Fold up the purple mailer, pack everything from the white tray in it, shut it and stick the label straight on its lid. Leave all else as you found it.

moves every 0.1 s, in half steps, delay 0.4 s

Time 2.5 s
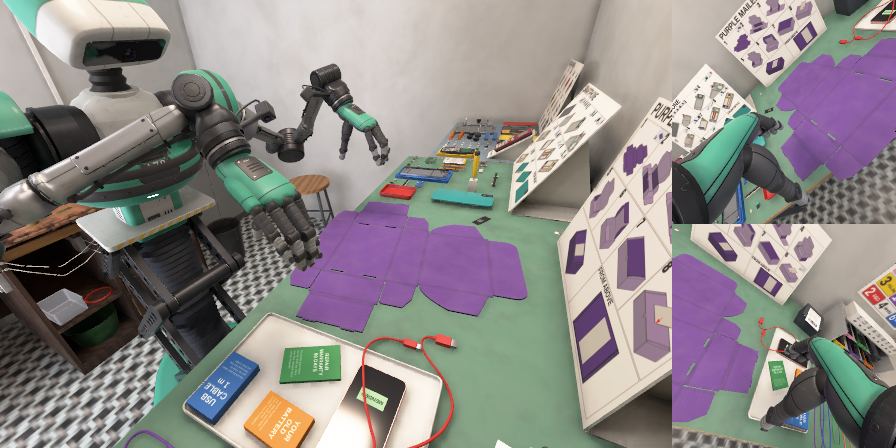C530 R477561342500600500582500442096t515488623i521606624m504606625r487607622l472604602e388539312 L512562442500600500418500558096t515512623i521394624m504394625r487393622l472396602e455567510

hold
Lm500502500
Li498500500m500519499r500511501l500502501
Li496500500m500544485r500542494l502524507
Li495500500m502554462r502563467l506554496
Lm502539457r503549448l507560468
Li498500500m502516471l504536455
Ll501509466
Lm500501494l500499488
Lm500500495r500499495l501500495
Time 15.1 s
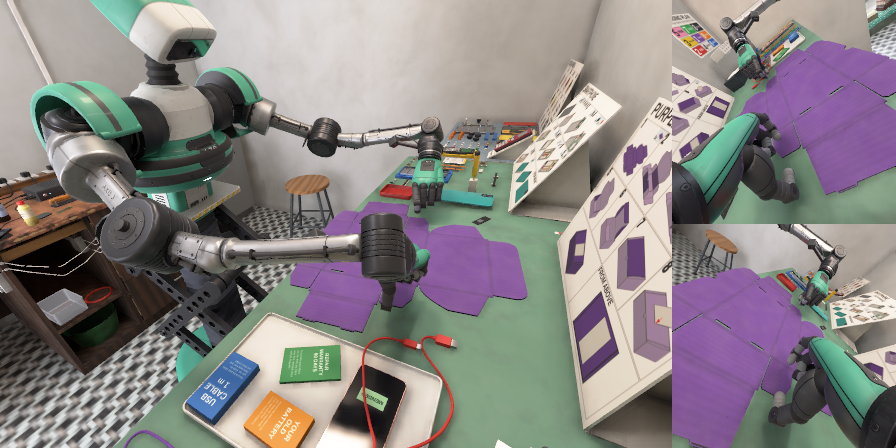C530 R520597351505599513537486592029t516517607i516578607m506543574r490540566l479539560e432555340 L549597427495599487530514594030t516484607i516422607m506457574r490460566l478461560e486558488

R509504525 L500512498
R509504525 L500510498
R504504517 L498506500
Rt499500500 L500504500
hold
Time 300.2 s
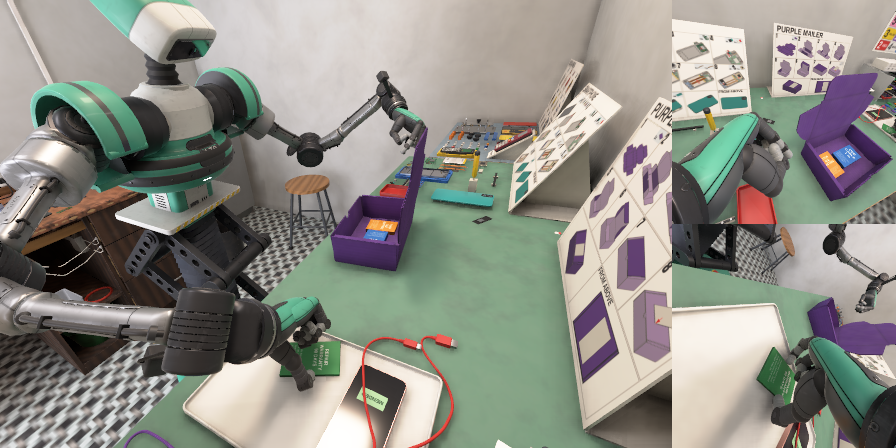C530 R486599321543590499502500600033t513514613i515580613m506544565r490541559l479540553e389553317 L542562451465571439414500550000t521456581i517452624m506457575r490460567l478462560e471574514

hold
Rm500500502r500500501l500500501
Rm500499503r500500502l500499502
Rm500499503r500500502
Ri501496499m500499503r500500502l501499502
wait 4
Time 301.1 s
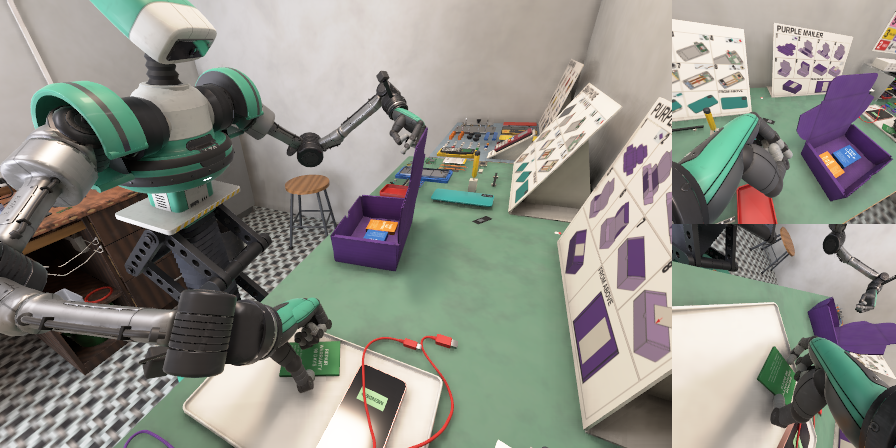C530 R486600321543590499502500600032t514515611i515580612m506544567r490542559l478540554e389553317 L542562451465571439414500550000t521456581i517452624m506457575r490460567l478462560e471574514

hold
Rt502503499r500500501
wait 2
R498504500
R498502500r500500499
R498498500m500501499
R498496500t501501500i500498500l500501499
R498488500r500500499
R500482500
R500478500
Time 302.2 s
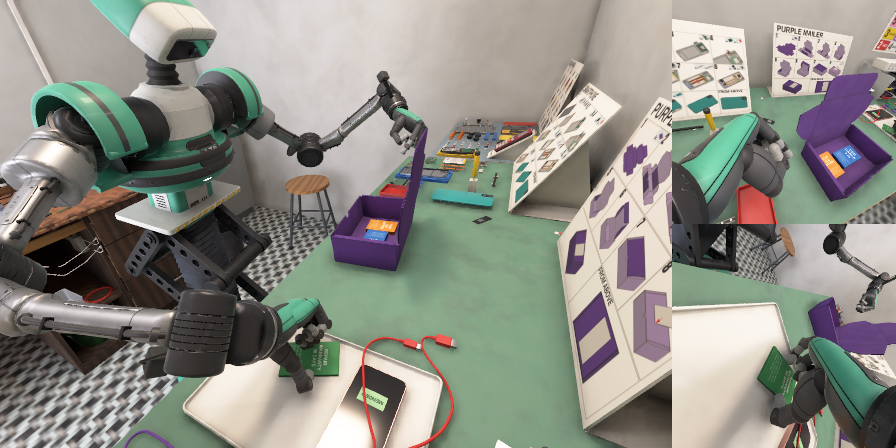C530 R486600321542591499502500600031t514515610i515579611m506543569r490541561l479540555e389553317 L542562451464571439414500550000t521456581i517452624m506457575r490460567l478462560e471574514

R500480502m500500499
R500500500t501499497i501501497m500499507r500499506l501498505
Rt500499500i500502500m500499506
Rt500501499i500499499m500500503r500500502l500500502
Rt500502499i500498499m500500497r500500497l500501498
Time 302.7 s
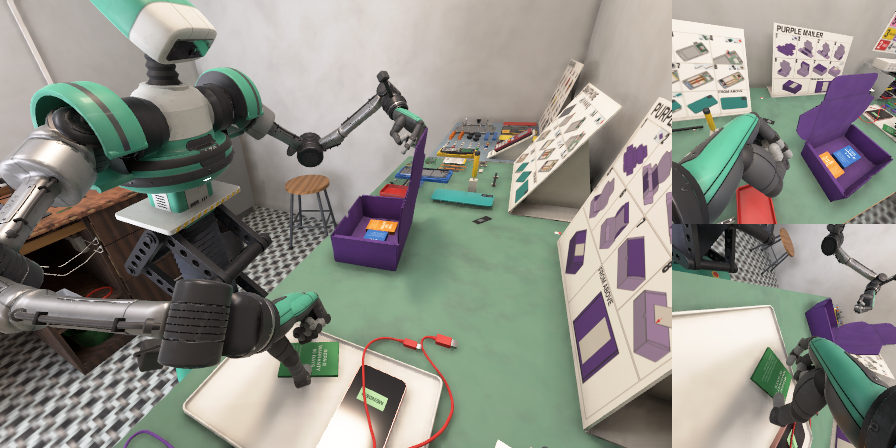C530 R486596320542591499502500600030t515516610i516577611m506544568r490541560l478541554e389552317 L542562451465571439414500550000t521456581i517452624m506457575r490460567l478462560e471574514

Rr500500497
Rt500502499i500499499m500500497r500500497l500500498
R496498499505508507500t500498499i500499499m500500501r500500501l501500500
R490496497512518516500t501501499m500500505r500500502l500500502
R487494492515524522500l500500502
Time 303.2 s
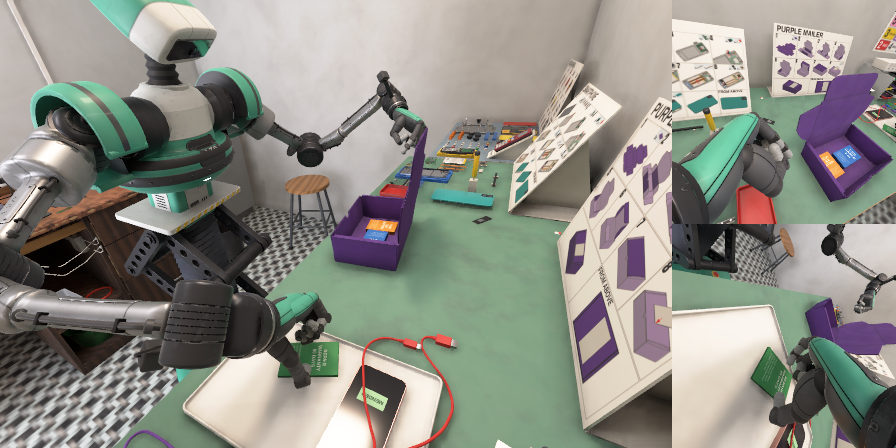C530 R486597320542591499502500600028t515517608i516576608m506543571r490541563l479540557e389552317 L542562451465571439414500550000t521456581i517452624m506457575r490460567l478462560e471574514

R487494490517526524500r500500502l500500502
R487494490517526526500r500500502
R487494492517526526500
R487494492517526524500r500500501
R487498492517526524500
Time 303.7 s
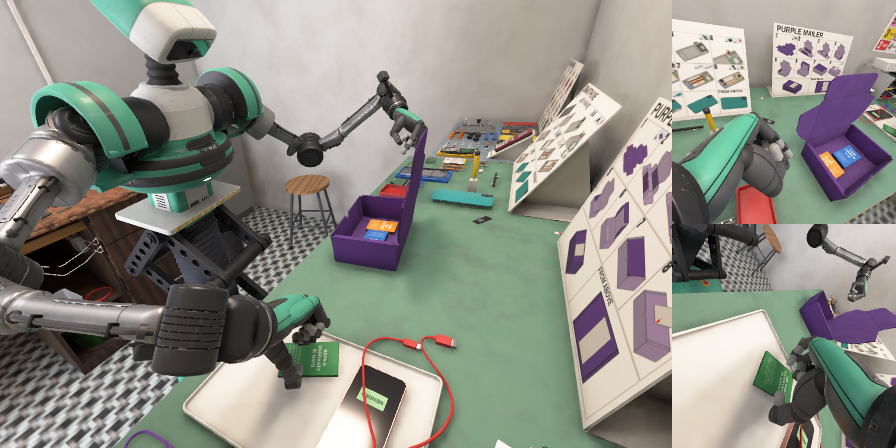C530 R484596319532595501515494599026t516518607i516575607m506543574r490540564l478540558e389552317 L542562451465571439414500550000t521456581i517452624m506457575r490460567l478462560e471574514

R485508490513522522500
R485520488510518515500
R489528490507510509500
R494526497503504504500
R503518508
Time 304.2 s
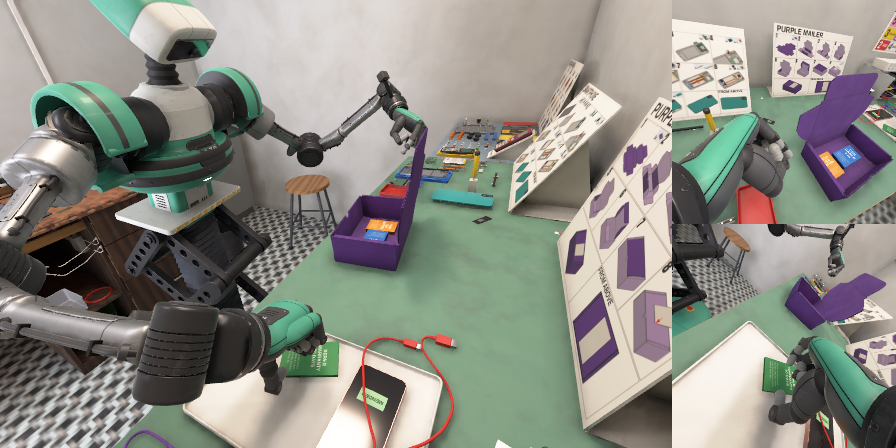C530 R480595318512599511539485591026t517518607i516575607m506543575r490540566l479540559e390551317 L542562451465571439414500550000t521456581i517452624m506457575r490460567l478462560e471574514

R508508515
R511506522
R513506524
R513506524
R511504522
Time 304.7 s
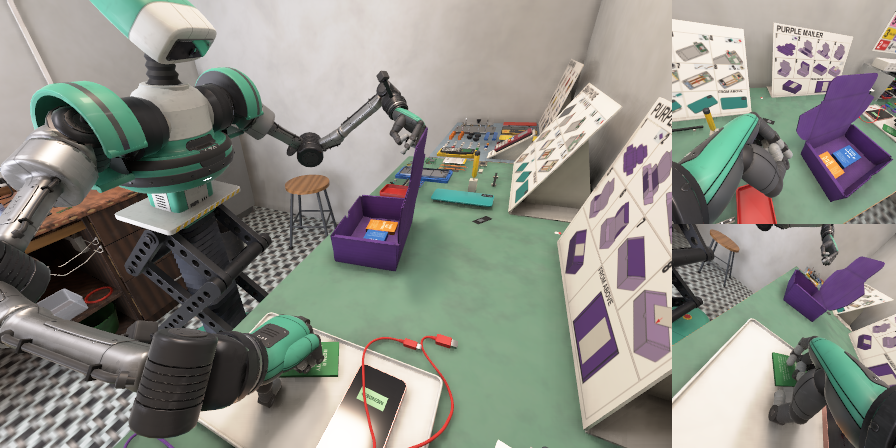C530 R478600317507599514545484588026t516519606i516575607m506543575r490540566l479540559e390553317 L542562451465571439414500550000t521456581i517452624m506457575r490460567l478462560e471574514

R511504522
R513504522
R510504517
hold
hold
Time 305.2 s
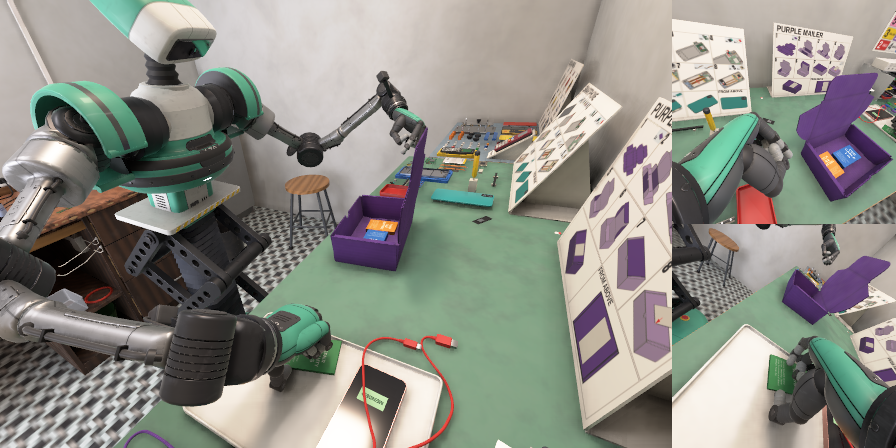C530 R481600322507599514545485588026t516519606i516575607m506543575r490540566l479540559e391554318 L542562451465571439414500550000t521456581i517452624m506457575r490460567l478462560e471574514

hold
R503504506t500500501
R505504509
R505500509
R503494506e499492496
R503488506498500500500
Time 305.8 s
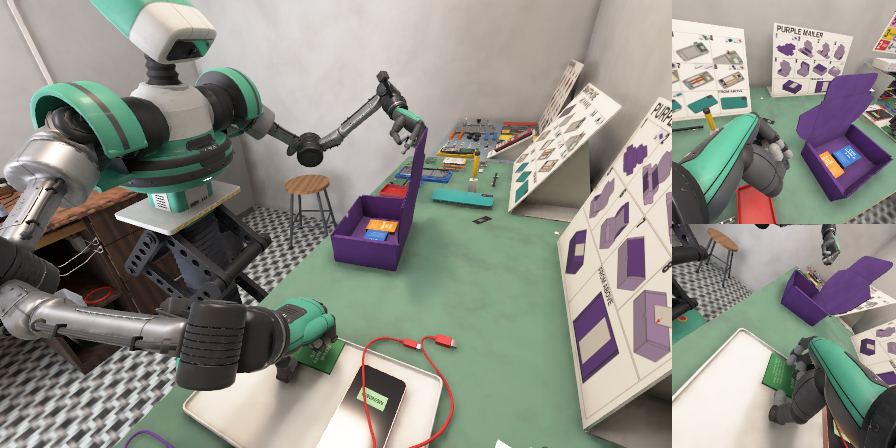C530 R482600325507599514545485588026t516519606i516575607m506543575r490540566l479540559e392554318 L542562451465571439414500550000t521456581i517452624m506457575r490460567l478462560e471574514

R503484506496500501500
R503480506494500503500
R503482506494500503500t499501499
R501488504
hold
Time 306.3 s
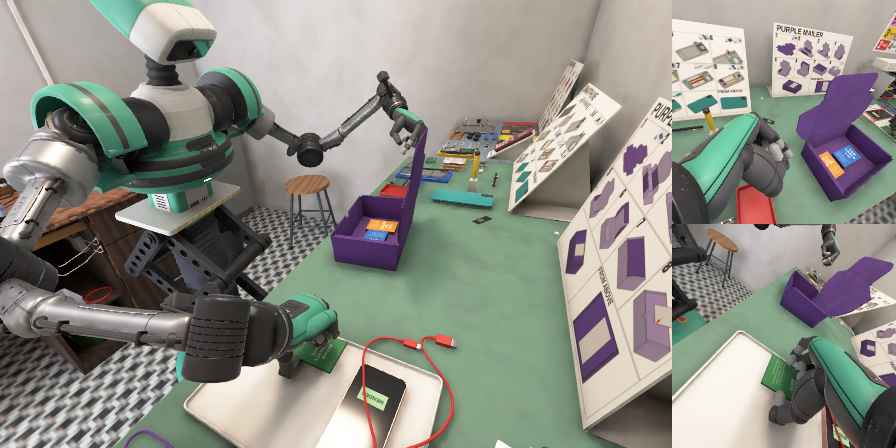C530 R483599326506599513545485588027t516518607i516575607m506543575r490540566l479540559e392553318 L542562451464571439414500550000t521456581i517452624m506457575r490460567l478462560e471574514

Rt500502499
hold
hold
R503494506498500502500
R505488511496500501500
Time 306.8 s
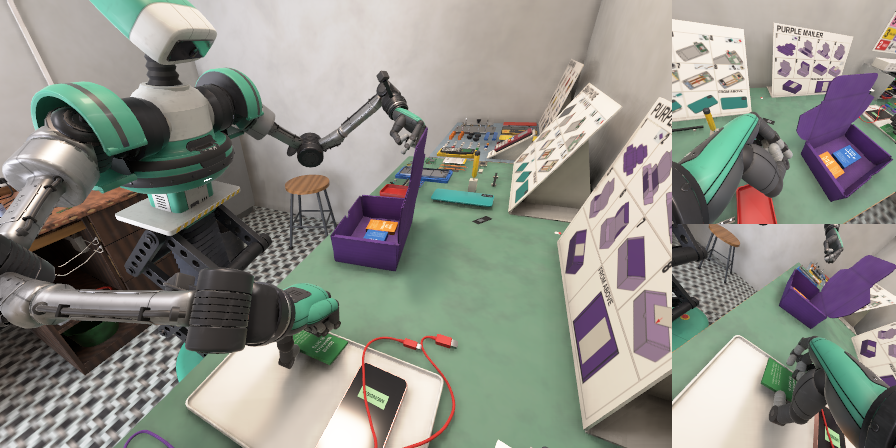C530 R483596327505599509546489588027t516518607i516575607m506543575r490540566l479540559e393552317 L542562451465571439414500550000t521456581i517452624m506457575r490460567l478462560e471574514

R506484513494500503500
R505486511494500503500
R504488513491498505500
R504490513491500505500
R506490515491500505500
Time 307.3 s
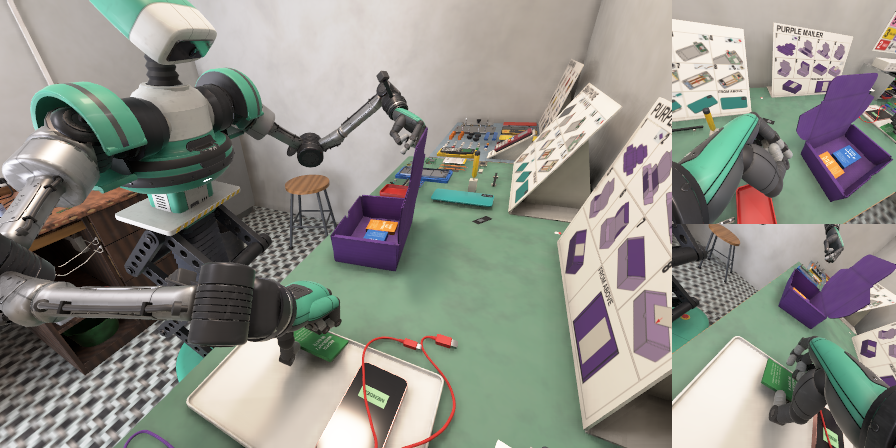C530 R484595328504600508546491588026t516518606i516575607m506543575r490540566l479540559e393551317 L542562451465571439414500550000t521456581i517452624m506457575r490460567l478462560e471574514

R508492515491500505500
R508494515491500505500
R506496515491500505500
R506496517493498505500
R508498517496498503500
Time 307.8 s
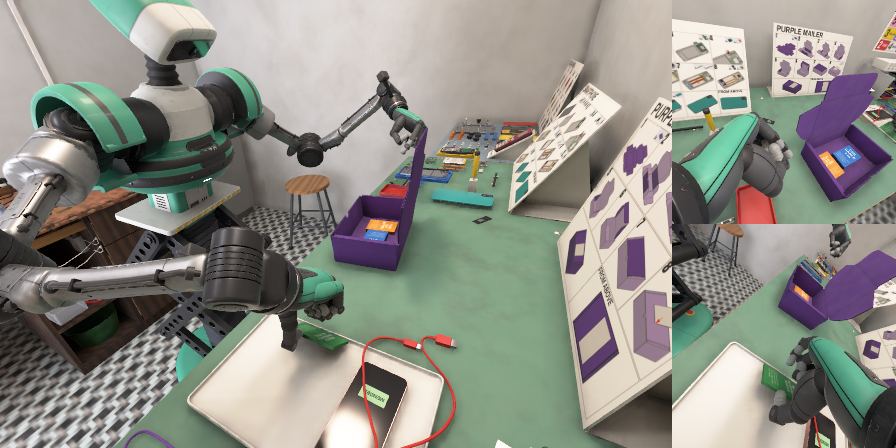C530 R485592330501600501546499589026t516518606i516575607m506543575r490540566l479540559e395550317 L542562451465571439414500550000t521456581i517452624m506457575r490460567l478462560e471574514

R504500513498500502500
R501504506
Rt501501500
hold
Rt502501500
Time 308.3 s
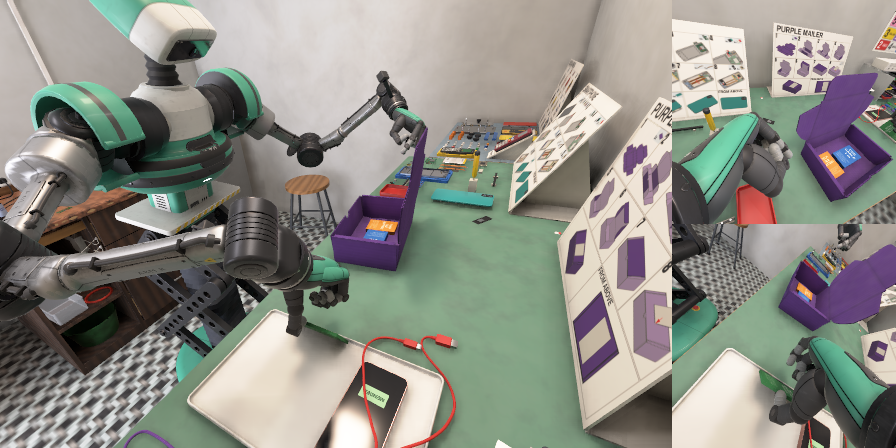C530 R486589333497600495546506589026t516518606i516575607m506543575r490540566l479540559e398549318 L542562451465571439414500550000t521456581i517452624m506457575r490460567l478462560e471574514

R501504504
R505502509
R506502513
R506502513t501500500
R506502513
R506502513
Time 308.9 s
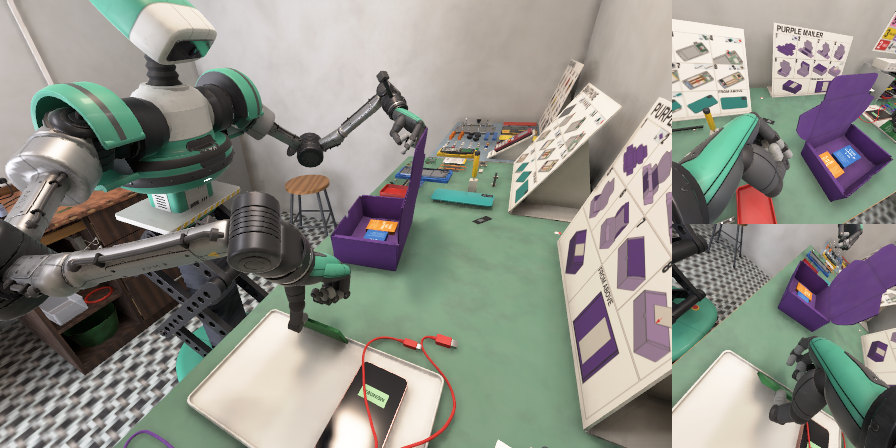C530 R487589333497600494546507589025t516519606i516575607m506543575r490540566l479540559e398549318 L542562451465571439414500550000t521456581i517452624m506457575r490460567l478462560e471574514

R506504513t501499501
R504504513
R503506510
R501506506
hold
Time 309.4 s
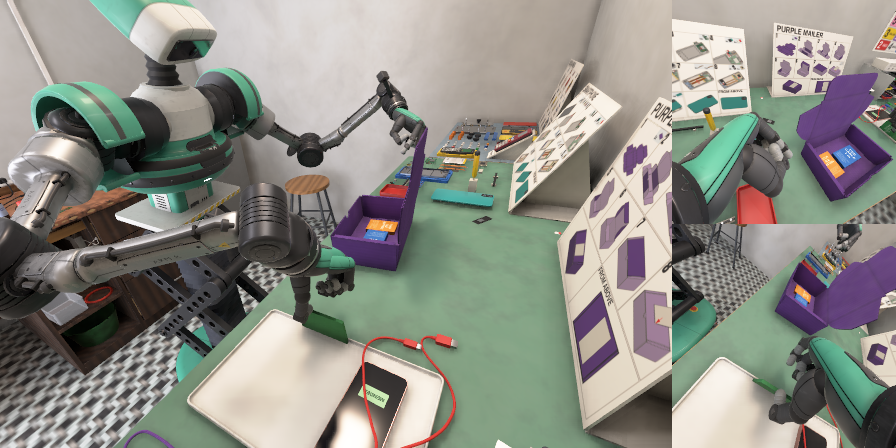C530 R489588337497600494546507589025t516520606i516575607m506543575r490540566l479540559e400550318 L542562451465571439414500550000t521456581i517452624m506457575r490460567l478462560e471574514

Rt501498501
hold
hold
R498504498
R498500498t501499501
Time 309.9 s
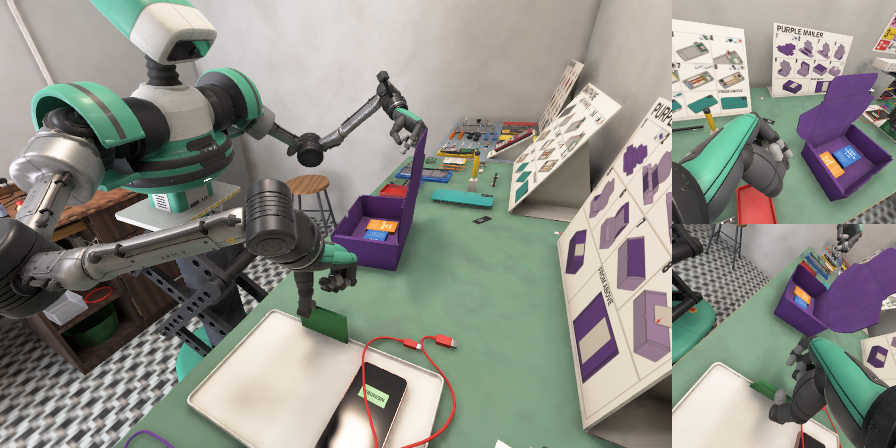C530 R489588338497600494546507589025t516519606i516575607m506543575r490540566l479540559e401550319 L542562451465571439414500550000t521456581i517452624m506457575r490460567l478462560e471574514

R498496498
R500490498500500500500t500502500i500497500
R501484496499500496500t500505499i500495500
R501482494499500492500i501495500
R499490490498500488500t500503500i500495500
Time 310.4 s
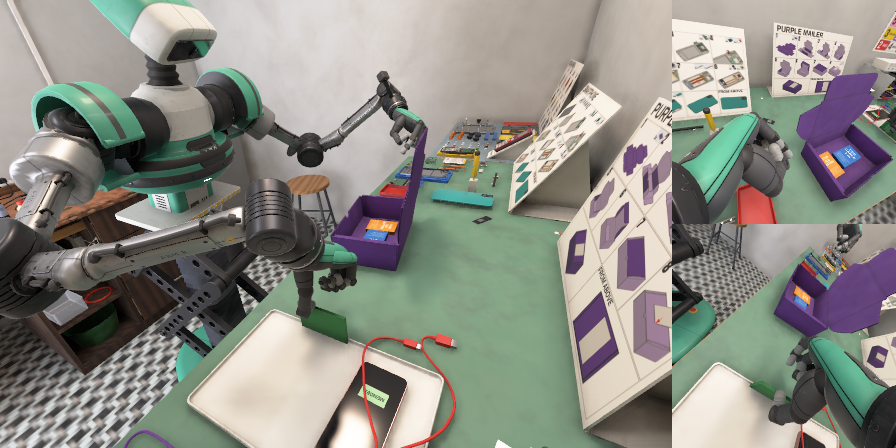C530 R489588338497600494546507589026t517518607i516575607m506543575r490540566l479540559e401550319 L542562451464571439414500550000t521456581i517452624m506457575r490460567l478462560e471574514

R500498486496498481500i500495500
R502502484495498479500t500501500
R502502482495500477500t500503500i500498500
R502502484495500477500t501504500
R502502484495500479500t500501500i500499500
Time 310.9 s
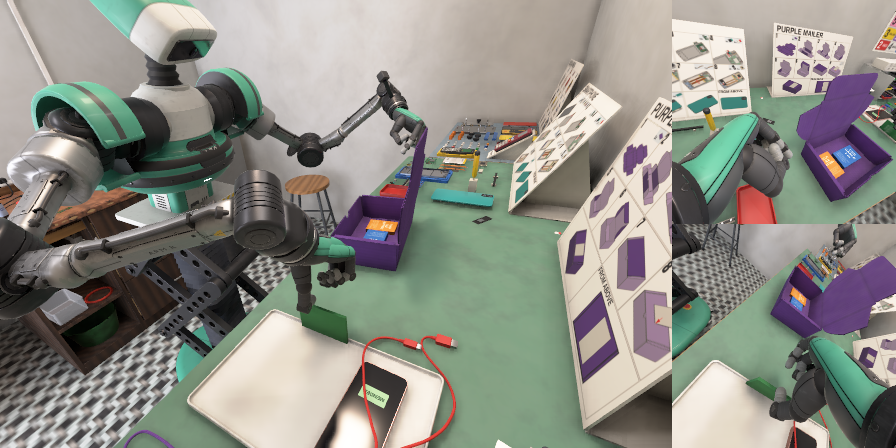C530 R490585337503600493546505589018t517523606i517569607m506543575r490540566l479540559e399549318 L542562451465571439414500550000t521456581i517452624m506457575r490460567l478462560e471574514

R501500490496500485500t501503499i501495499m500500498r500500499l500500499
R501500496499500494500t500499500i500499500m500500499r500500501l500499501
Rt500504499i500498499m500500499r500500499l501500500
Rt500501500i499503500m500500501r500500501l500500501
hold
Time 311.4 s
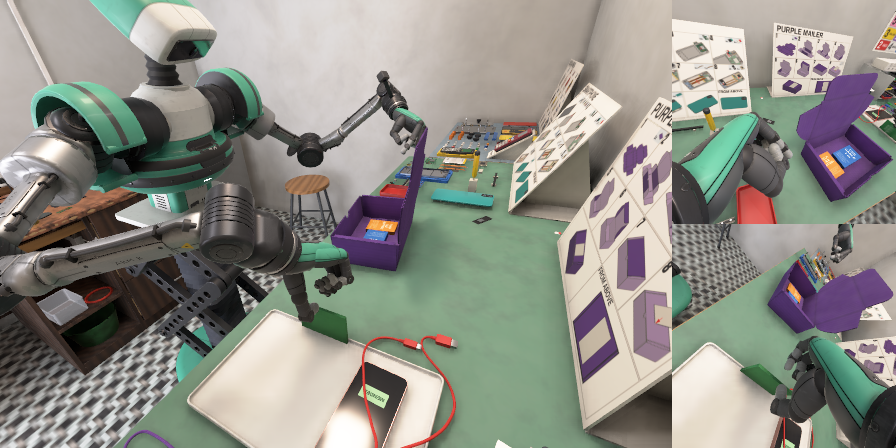C530 R491585333521597488546500589014t517526606i517566608m506543575r490540566l479540559e391549316 L542562451465571439414500550000t521456581i517452624m506457575r490460567l478462560e471574514

R498506500i500502501
R498520500
R500532500
R500536500
R498528498
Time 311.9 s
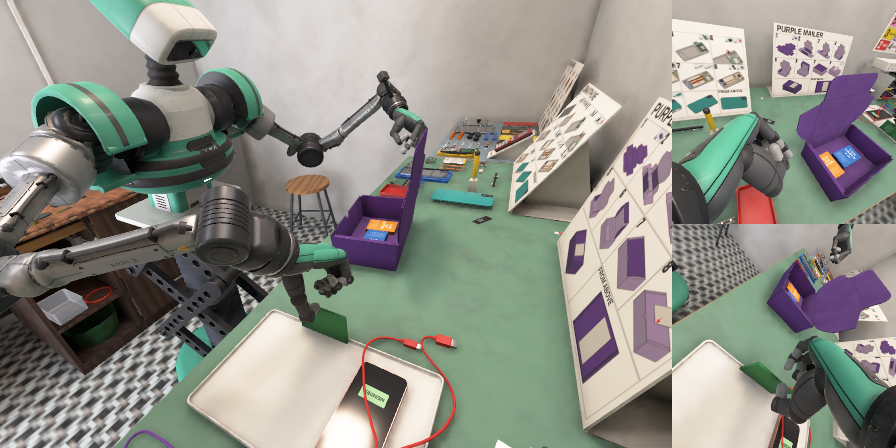C530 R491585332523597488546500589011t517528606i517566607m506543574r490540566l478539560e390549316 L542562451464571439414500550000t521456581i517452624m506457575r490460567l478462560e471574514

R498516498
hold
hold
Rt500505500i500495500
hold
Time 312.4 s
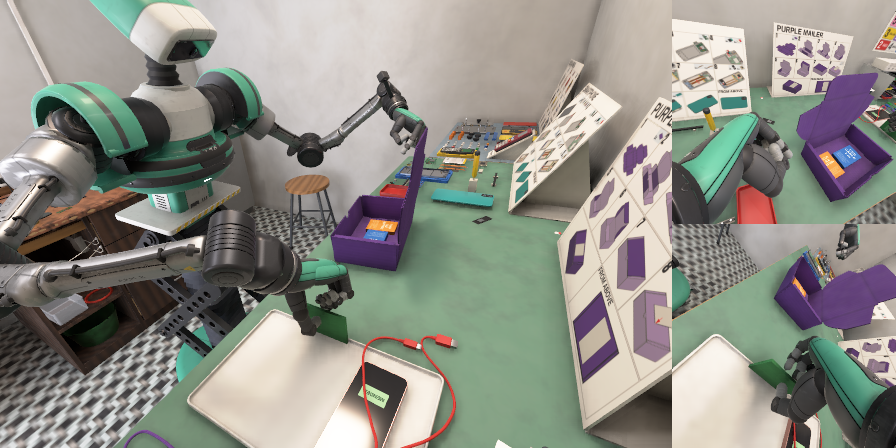C530 R491592332523597488546500589012t517528606i518566608m506543574r490540566l478539560e389551317 L542562451464571439414500550000t521456581i517452624m506457575r490460567l478462560e471574514

Ri500495500
Ri501495500
Rt500496500i501495500
Rt500496500i501495500
Ri500495500
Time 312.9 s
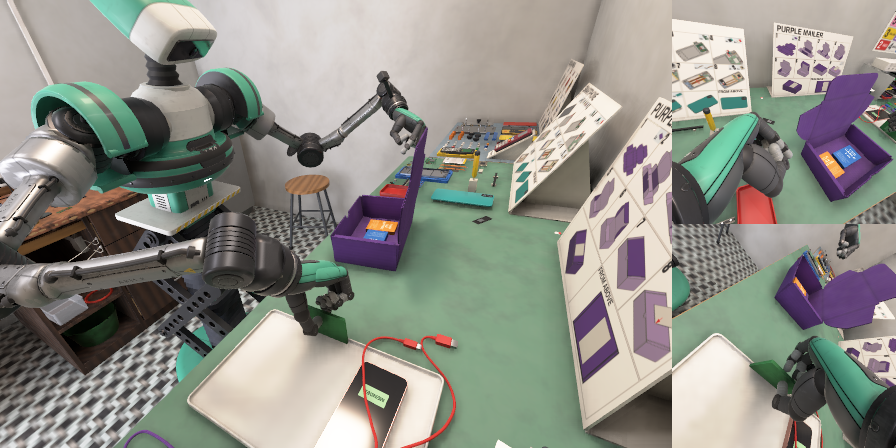C530 R491593332523597488546500589006t517532606i518562608m506543574r490540566l478539560e389551317 L542562451465571439414500550000t521456581i517452624m506457575r490460567l478462560e471574514

Ri500495499
Rt500501500i500499499
Rt501505499i501498498m500500499r500500498l501500499
Rt500504500i500498500m500501500r500500499l501500500
Rt500505501
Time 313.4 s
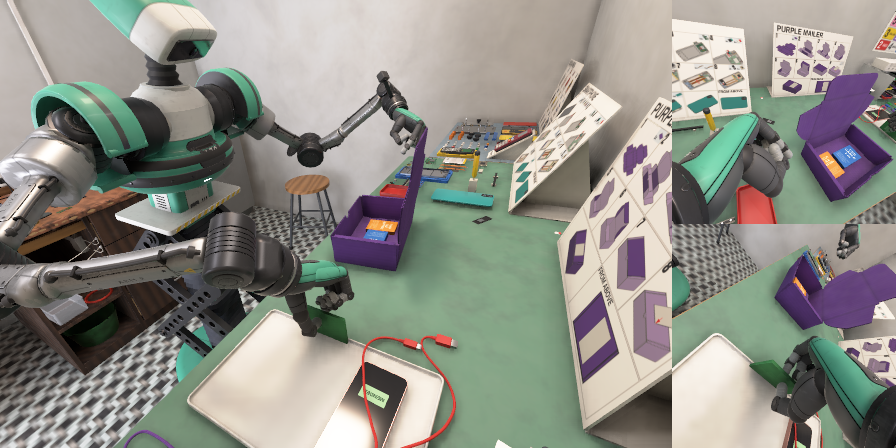C530 R491593332523597488546500589005t517529606i519555608m506543574r490540566l478539560e389551317 L542562451464571439414500550000t521456581i517452624m506457575r490460567l478462560e471574514

Rt500501500i500501501m500500501r500500501
Rt500503498i500499498m500500499r500500499l500500499
Rt501505497i501496497m500500497r500500497l500500497
Rt501506497i501495497
Rt500506497i501494498m500500497r500500497l501500497
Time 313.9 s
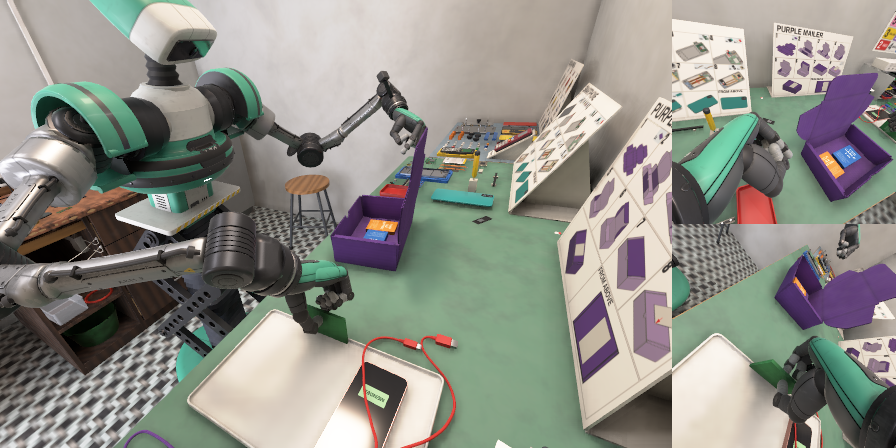C530 R491593332523597488546500589000t517533607i519552608m506544574r490540566l479539560e389551317 L542562451465571439414500550000t521456581i517452624m506457575r490460567l478462560e471574514

Rt500507497m500500497r500500497
Ri501494497m500500497l501501498
Rm500500497r500500497l500500498
R500494500m500500497l500500498e500490498
R500482500m500500497r500501497l500500498
R500470500
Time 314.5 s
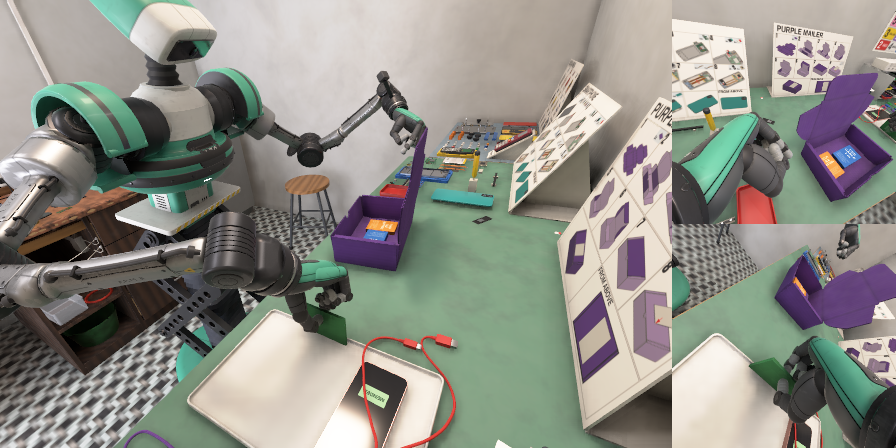C530 R491592332523597488546500589000t518535606i519551607m507544570r490540561l479539556e389551317 L542562451465571439414500550000t521456581i517452624m506457575r490460567l478462560e471574514

R500466502m500500497l500501498
R500458502
R498452500r499501499l500501499
R498458500
hold
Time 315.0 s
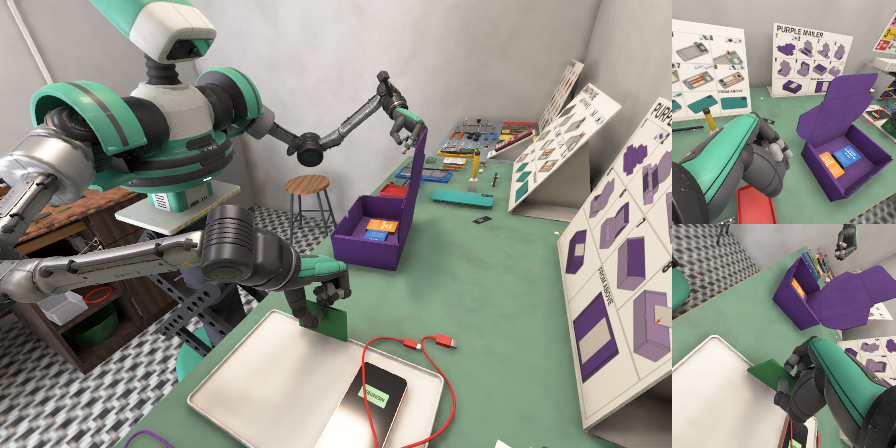C530 R491590332523597488546500589000t517535606i519551607m507545565r491541558l479540553e389549316 L542562451464571439414500550000t521456581i517452624m506457575r490460567l478462560e471574514

Rr500502499l500501500
R500500500
hold
R499496504500502500500
R503488521503514496500
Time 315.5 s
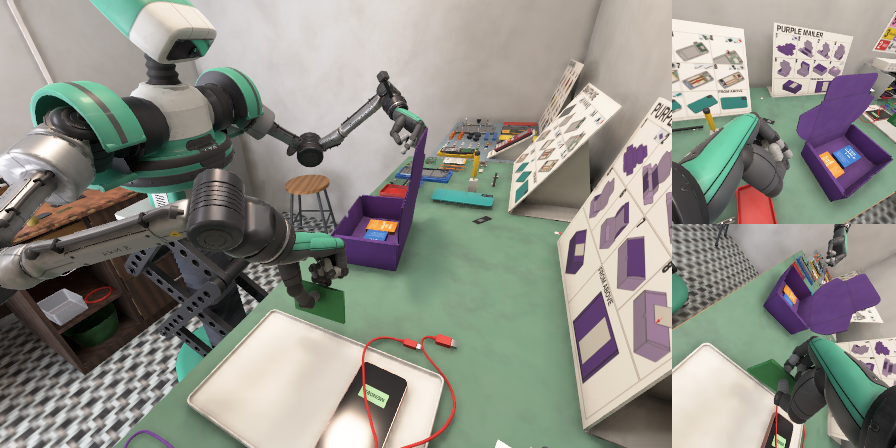C530 R491580332523597488546500589000t517535606i519551607m507545563r490542557l478541551e390547316 L542562451464571439414500550000t521456581i517452624m506457575r490460567l478462560e471574514

R505478539503528490500
R506472549504536486500
R506472549504538486500
R510478550506536487500
R513484552506536487500
R517488555506536485500
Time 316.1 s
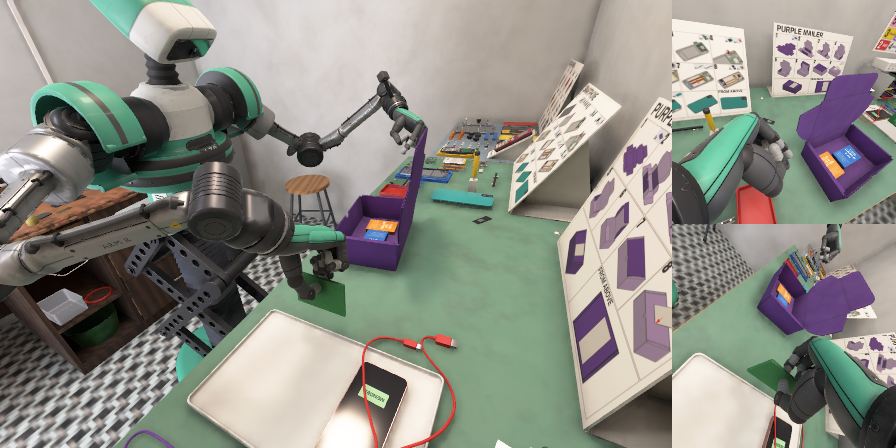C530 R492579336524596487554498584000t517535606i519551607m507545563r490543556l478542551e388546315 L542562451464571439414500550000t521456581i517452624m506457575r490460567l478462560e471574514

R519490555506538485500
R521494555506538487500
R521496553506538487500
R523498554504536486500
R523498554504536486500e552540521
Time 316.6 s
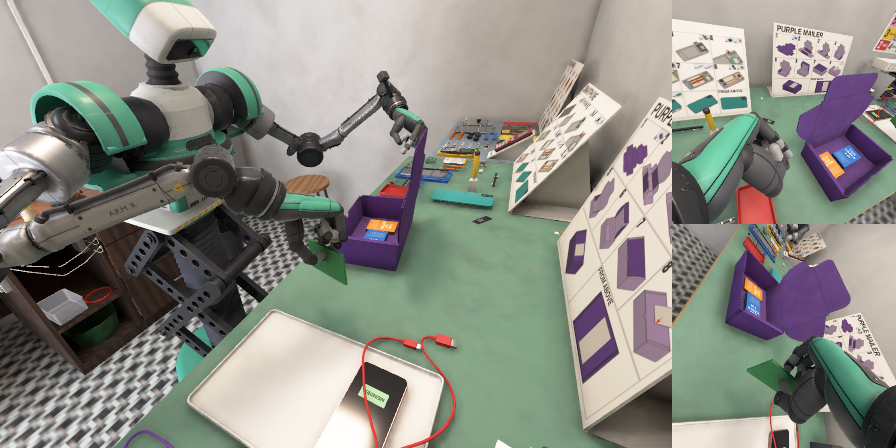C530 R495573348530594482577487563000t517535606i519551607m507545563r490543556l478542551e384545315 L542562451464571439414500550000t521456581i517452624m506457575r490460567l478462560e471574514

R525500554504538486500e561544528
R527500554506538487500
R529502554506538487500i501493496
R529504556504538486500
R531506559504538486500
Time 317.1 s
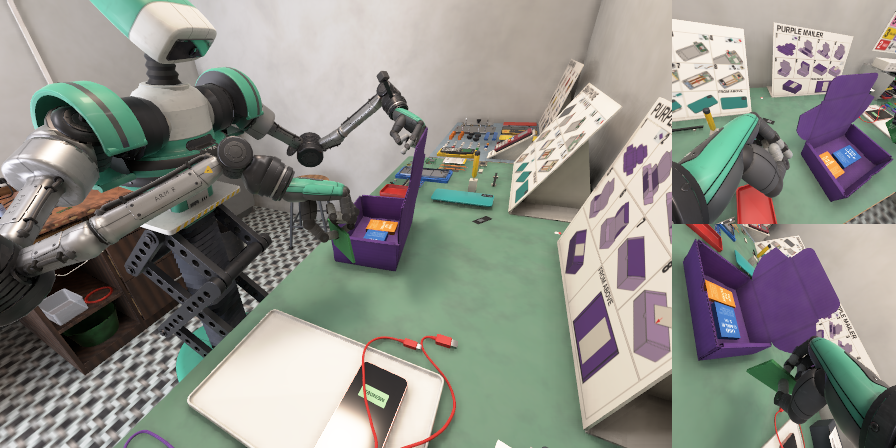C530 R500573362534591476590475535000t517535606i519551607m507545563r490543556l478542551e393553318 L542562451465571439414500550000t521456581i517452624m506457575r490460567l478462560e471574514

R532506561504538486500
R534508561504538486500
R536510561504536486500
R537522555504534488500e562518577
R536534549501530490500
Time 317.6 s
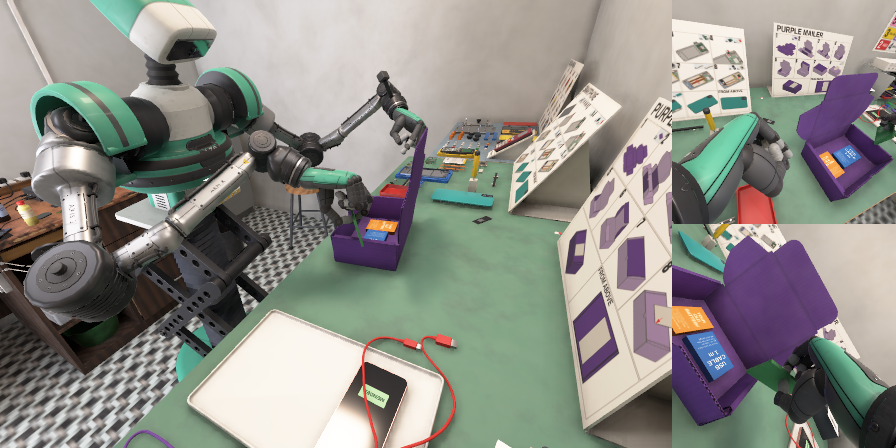C530 R507573375536588469593463503000t517535606i519551608m507545563r490543556l478542551e411566331 L542562451465571439414500550000t521456581i517452624m506457575r490460567l478462560e471574514

R529546536501520494500
R521552525501510496500
R511550511500504498500t502506498i502493495
R503542504
R500524500
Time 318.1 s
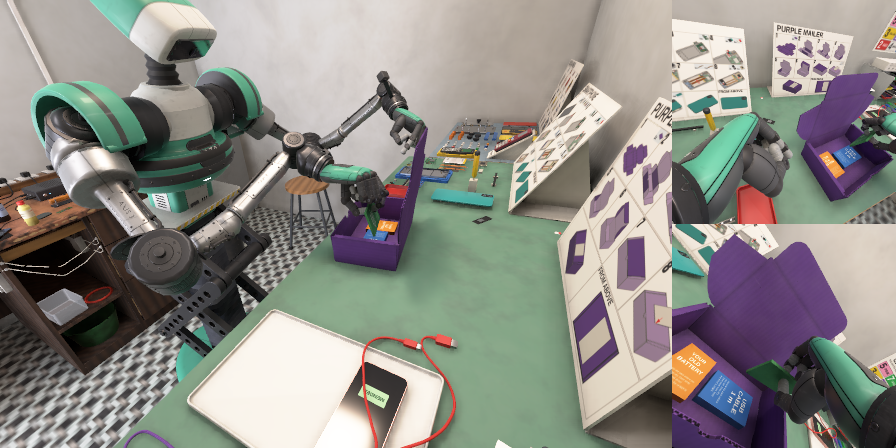C530 R516578389534586462585454474000t517535606i519551608m507545563r490543556l478542551e427572350 L542562451465571439414500550000t521456581i517452624m506457575r490460567l478462560e471574514

R498510500
hold
hold
hold
R496500501
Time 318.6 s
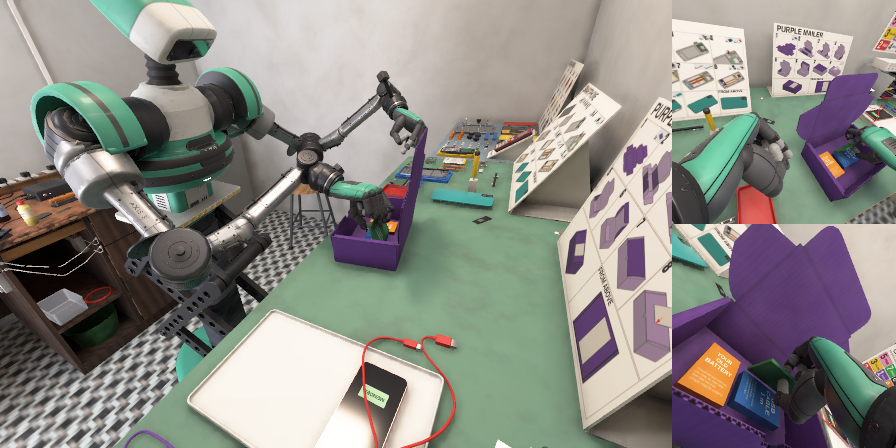C530 R519588393534585460583453470000t518535606i519551607m507545563r490543556l478542551e428576355 L542562451465571439414500550000t521456581i517452624m506457575r490460567l478462560e471574514

R494500503t501505498i501495496
R494500503t500502499i500498499
Rt500499500i500501500
Rt500498500
Rt500498500i500502500
Rt500497500i499503500
